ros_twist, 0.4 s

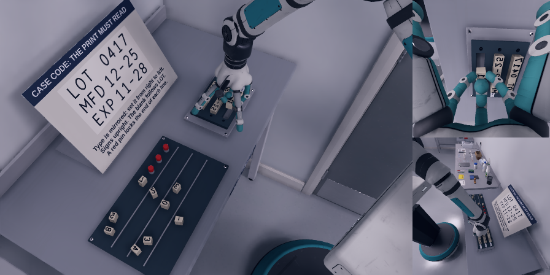R 631 -31 62, -4 9 -100, 86 -51 -7, 88, tips 0 -119 127, 112 -36 129, 10 13 147, 13 -17 94, -16 -5 147. Base. Camera 194 454 849, 41 -37 -83, -66 -75 0

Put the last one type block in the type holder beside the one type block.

twist: {linear: {x: 0.006, y: -0.023, z: -0.022}, angular: {x: -0.01, y: 0.00, z: -0.13}}
gripper: {position: 0.073}
thumb: {thumb_x: 0.000, thumb_y: 0.000, thumb_z: 0.000}
index: {index_x: 0.000, index_y: 0.000, index_z: 0.000}
middle: {middle_x: 0.000, middle_y: 0.000, middle_z: 0.000}
ring: {ring_x: 0.000, ring_y: 0.000, ring_z: 0.000}
little: {little_x: 0.000, little_y: 0.000, little_z: 0.000}
cmd_vel: {linear: {x: 0.000, y: 0.000}, angular: {z: 0.000}}
